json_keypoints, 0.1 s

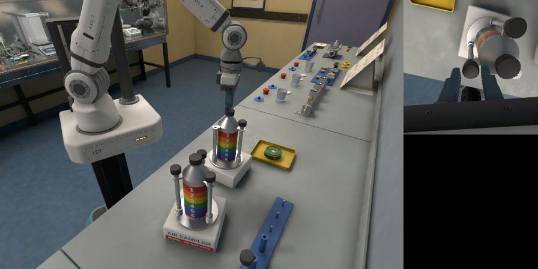R 329 395 254, 0 0 -100, 70 -72 0, 30. Base. Camera 895 -47 613, -72 42 -56, 51 86 0
{"arm": {"points": [329.2, 395.2, 374.5, 311.9, 413.1, 254.5, 346.6, 377.5, 254.5]}, "base": [0.0, 0.0, 0.000]}

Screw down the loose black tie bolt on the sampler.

{"arm": {"points": [329.4, 395.3, 375.3, 305.1, 401.2, 255.3, 353.5, 389.6, 255.3]}, "base": [0.2, 0.0, 0.000]}
